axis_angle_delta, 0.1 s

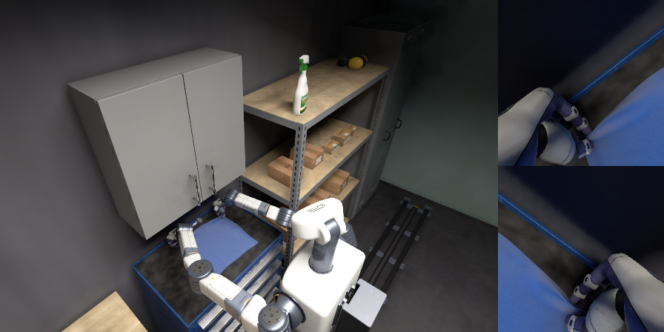R 788 -198 16, 0 0 -100, 100 -2 0, 13, tips 15 21 124, 21 49 125, 4 50 125, -12 47 122, -27 49 109. L 794 90 17, 0 0 -100, -100 2 0, 3, tips 15 -34 125, 22 -53 126, 4 -51 126, -13 -47 122, -27 -49 109. Base. Camera -165 576 1252, 55 -60 -59, -75 -66 -2

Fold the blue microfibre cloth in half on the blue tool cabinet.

right position: 0.1 0.0 0.2; gripper: 0.3; thumb: 0.0 1.3 -0.2; index: 0.0 -0.4 -0.1; middle: 0.0 -0.1 -0.1; ring: 0.0 0.0 0.0; little: 0.0 0.0 0.0
left position: 0.0 0.0 0.0; rotation: 0.89 0.35 0.29 0.1; gripper: 0.0; thumb: 0.2 -1.7 -0.6; index: -0.1 1.0 -0.3; middle: 0.0 0.5 -0.3; ring: 0.0 0.0 0.0; little: 0.0 -0.1 0.0
base: 0.0 0.0 0.0
